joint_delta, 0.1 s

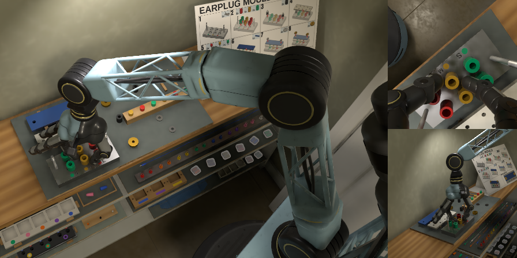R joints 0 23 24 99 3 60 -10, 648 252 62, -7 18 -98, 86 51 3, 26, tips 0 -26 176, 30 125 157, 0 24 178, -30 122 159. Torso joints 260. Camera 187 508 1108, 25 -44 -86, -74 -66 12

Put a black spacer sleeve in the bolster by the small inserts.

R501495500495502510500501t500500500i500500500m500500500r500503497
